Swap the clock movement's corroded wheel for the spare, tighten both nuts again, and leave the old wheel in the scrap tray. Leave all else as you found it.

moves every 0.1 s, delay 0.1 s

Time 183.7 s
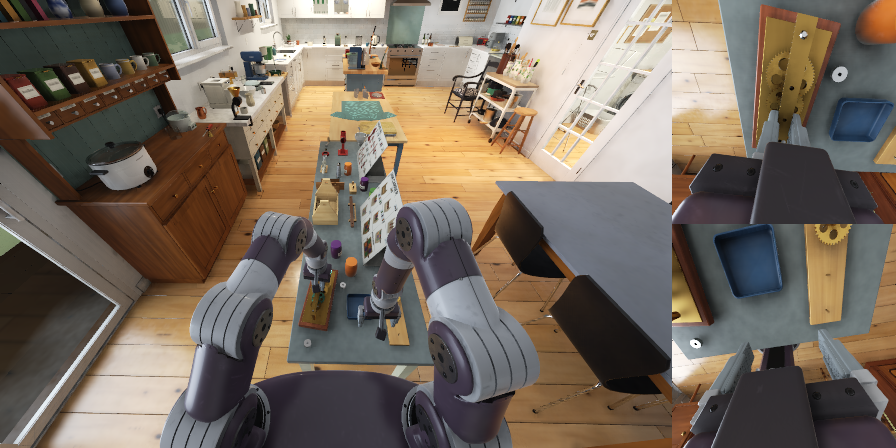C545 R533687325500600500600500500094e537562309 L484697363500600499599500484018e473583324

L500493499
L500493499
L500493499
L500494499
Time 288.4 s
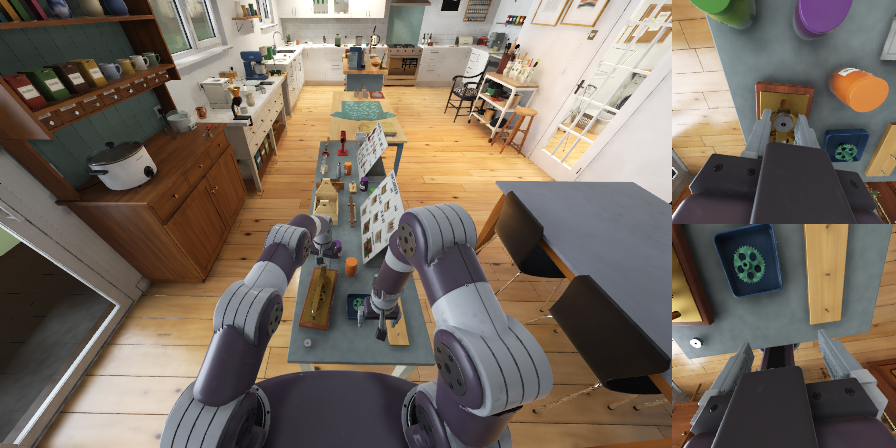C545 R533687324500600500600500500094e537562306 L488695387500600499599500485035e473599332

L500499499500443500500
L500499499500443500500
L500499499500443500500
L500499499501443500500
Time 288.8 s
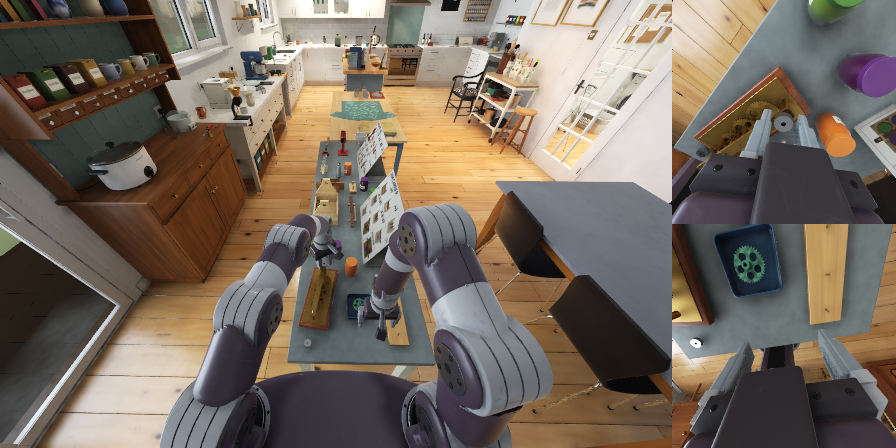C545 R533687324500600500600500500094e537562306 L488695387500600499577500563035e473599332

L499500499501443500500
L500499499500443500500
L500499499500443500500
L500499499500443500500
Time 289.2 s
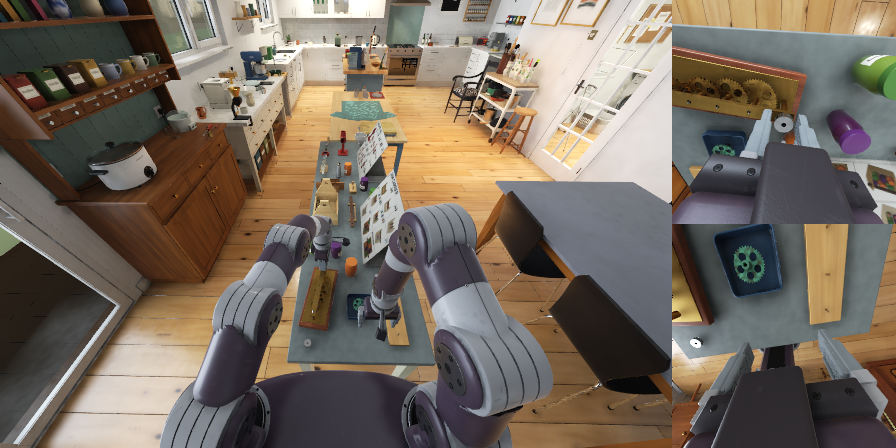C545 R533687324500600500600500500094e537562307 L488695387500600500505500600035e473599332

L500499499500449500500
L499498500501458500500
L499499499501472500500
L500499499500487500500
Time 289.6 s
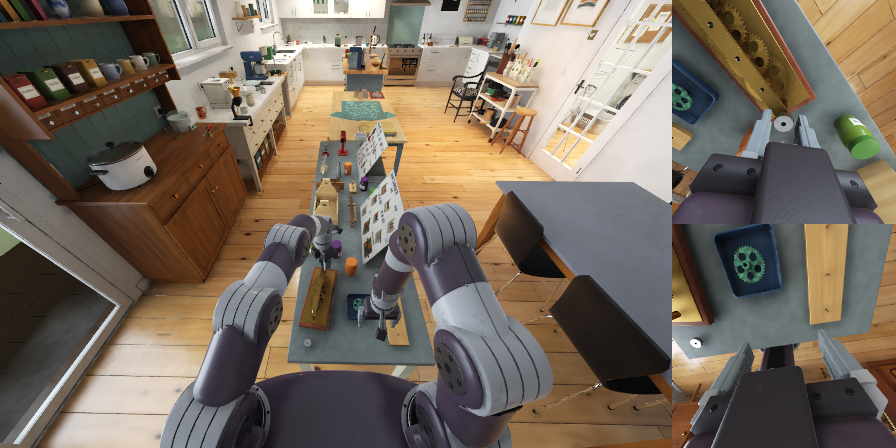C545 R533687324500600500600500500094e537562306 L488695388500600500436500577035e473598332

hold
hold
L499499499500500500485
hold
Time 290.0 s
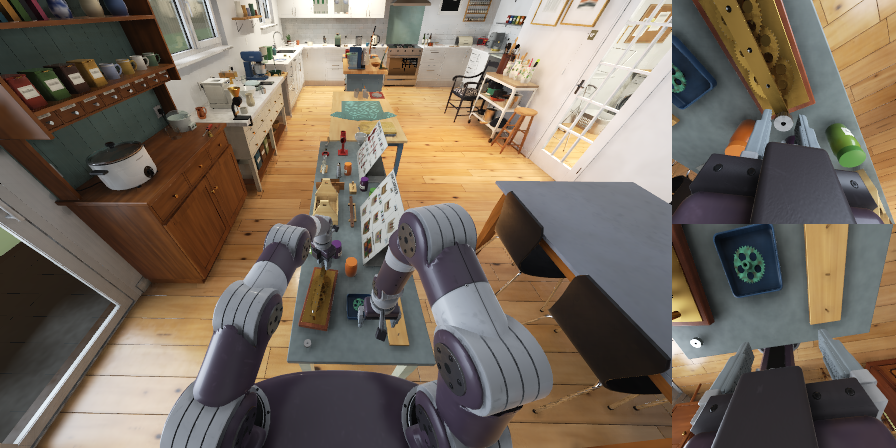C545 R533687324500600500600500500094e537562306 L488695388500600500427500569035e473598332

hold
L500499499
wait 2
L500499499500510500500
L500499499500520500500
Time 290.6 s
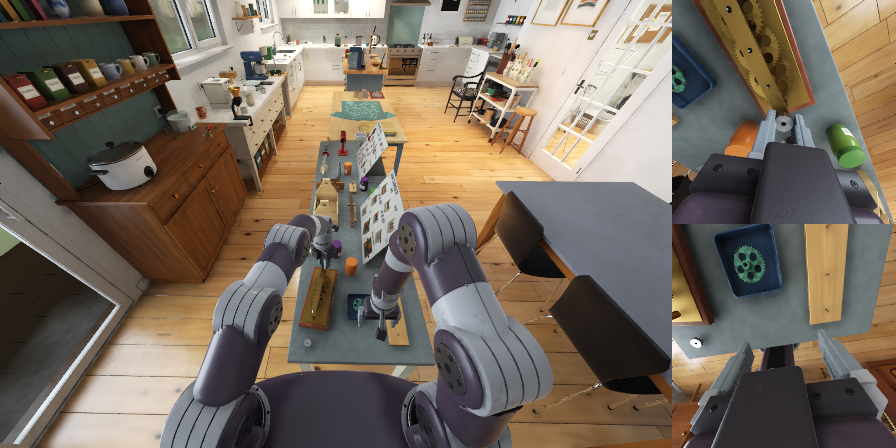C545 R533687324500600500600500500094e537562307 L488695388500600500428500569025e473599332

L500499499500524500500
L500499499500523500500
L500499499500523500500
L500499499500523500500
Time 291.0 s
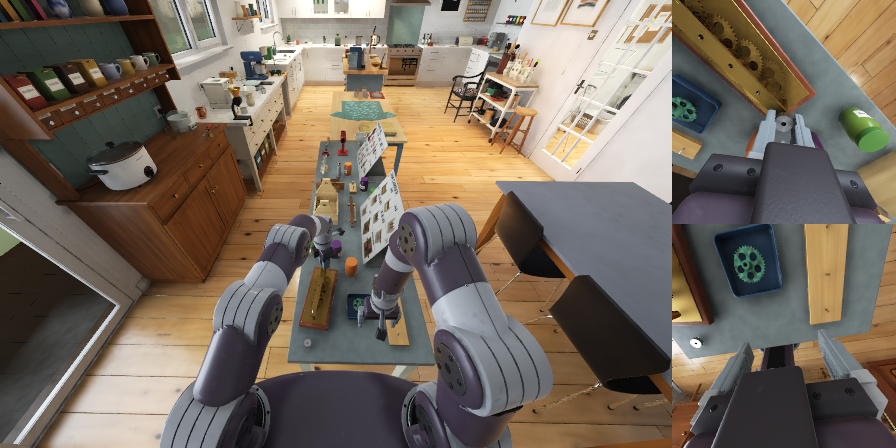C545 R533687324500600500600500500094e537562307 L488695388500600500456500590025e473599332

L500499499500524500500
L500499499500524500500
L500499499500523500500
L500499499500523500500
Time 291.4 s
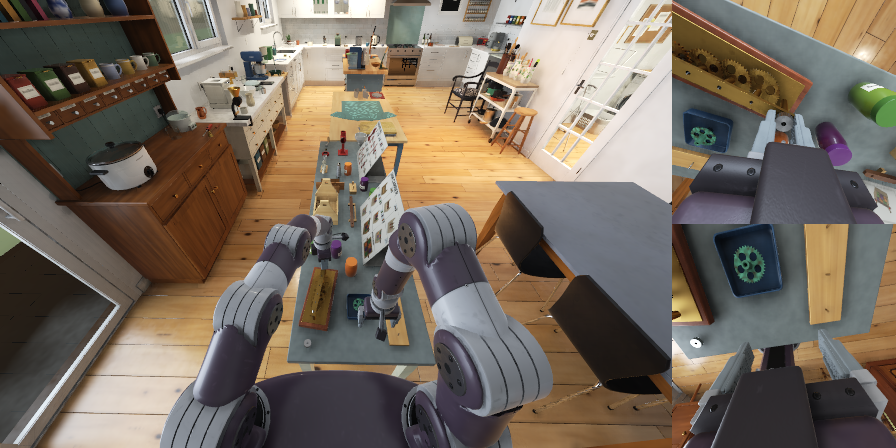C545 R533687324500600500600500500094e537562307 L488695388500600500489500599025e473599332

L500499499500523500500
L500499499500523499500
L500499499500523499500
L500499499500523500500
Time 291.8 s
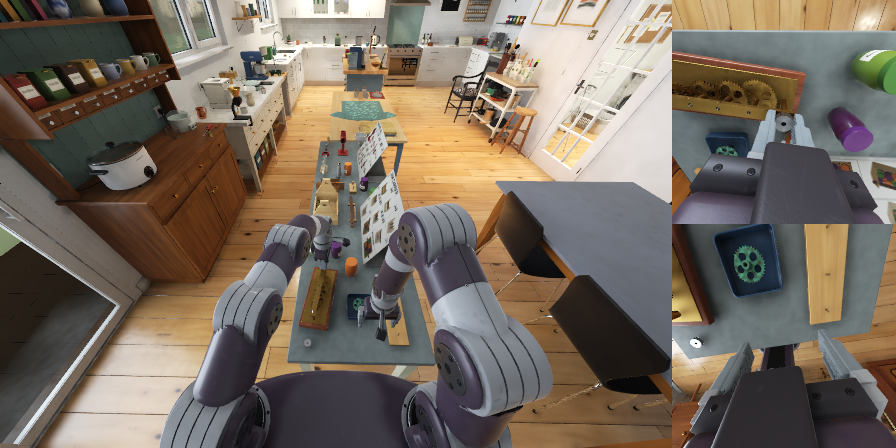C545 R533687324500600500600500500094e537562307 L488695388501600500523500597025e473599332

L500499499500523500500
L500499499500523500500
L499499499500524500500
L499499499500524500500
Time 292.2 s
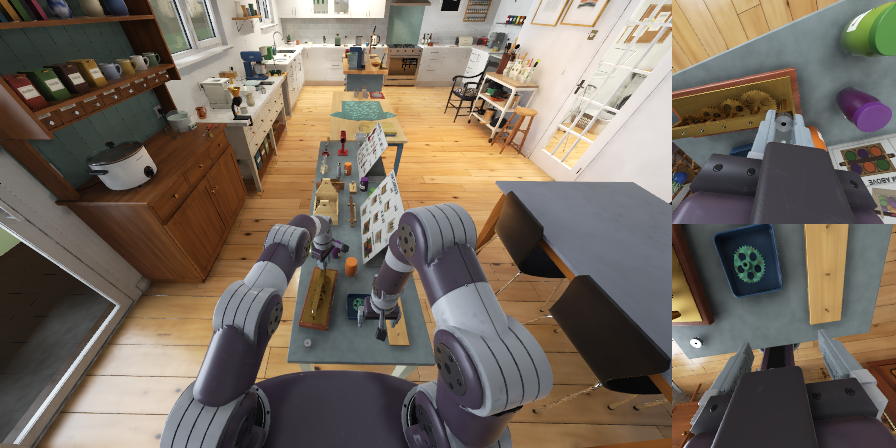C545 R533687324500600500600500500094e537562307 L488695387500600499555500584025e473599332

L500499499500523500500
L500499499500523500500
L500499499500523500500
L500499499500523500500
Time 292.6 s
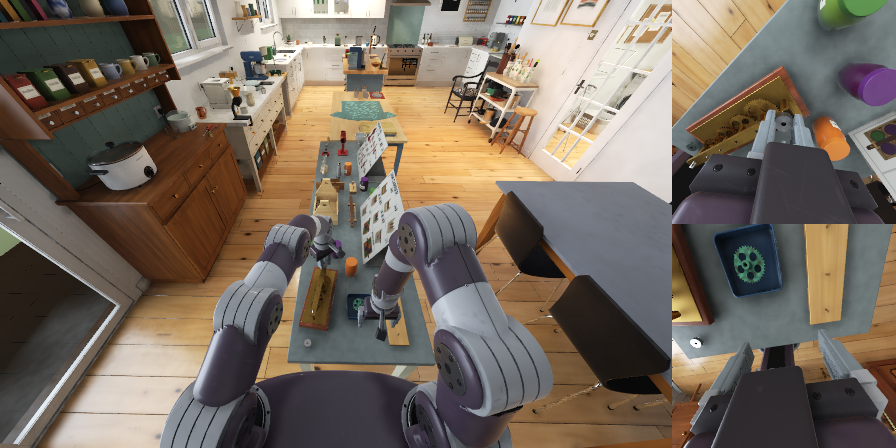C545 R533687324500600500600500500094e537562307 L488695387500600499580500560025e473599332

L500499499500523500500
L500499499500523500500
L500499499500524500500
L500499499500524500500
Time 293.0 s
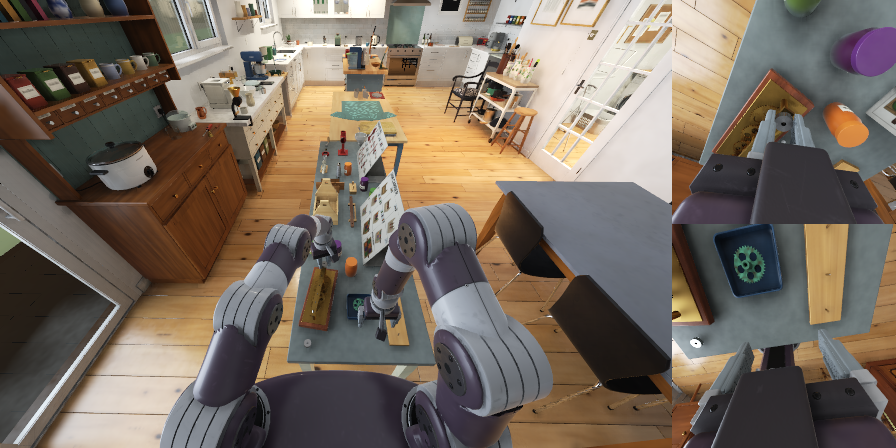C545 R533687324500600500600500500094e537562307 L488695387500600499596500529025e473599332

L500499499500523500500
L500499499500523500500
L500499499500523500500
L500499499500523500500
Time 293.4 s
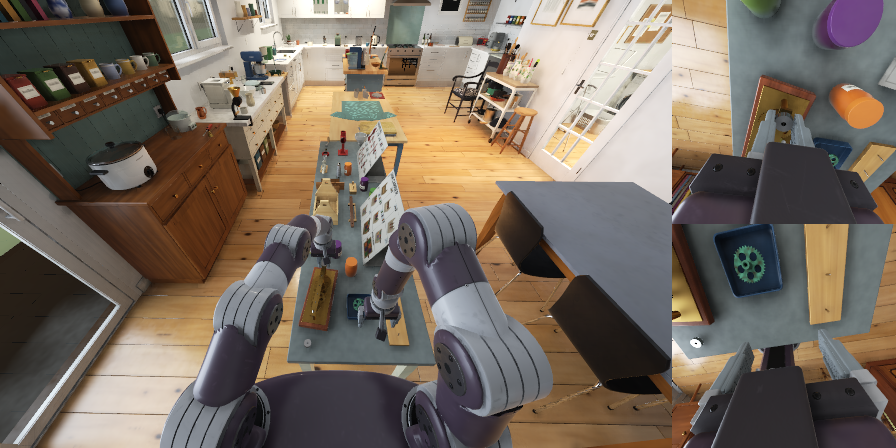C545 R533687324500600500600500500094e537562307 L488695387500600499600500495025e474599332

L500499499500523500500
L500499499500523500500
L500499499500523500500
L500499499500524500500
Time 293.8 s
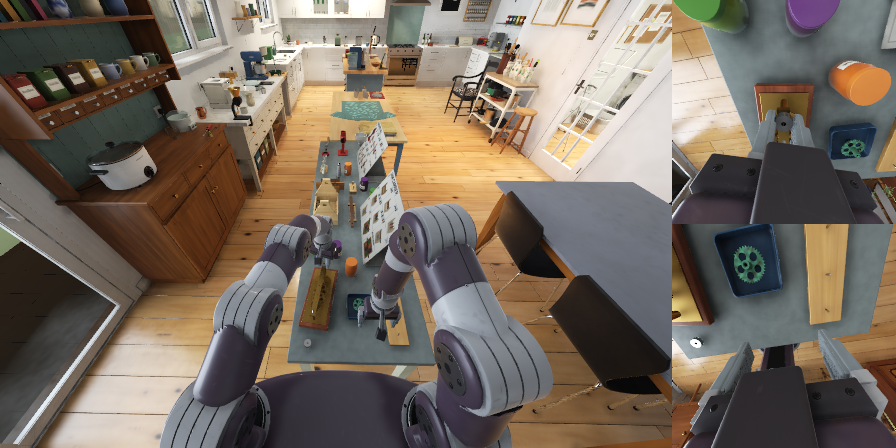C545 R533687324500600500600500500094e537562307 L488695387499600499592500462025e474599332

L500499499500524500500
L500499499500523500500
L500499499500523500500
L500498499500523500500
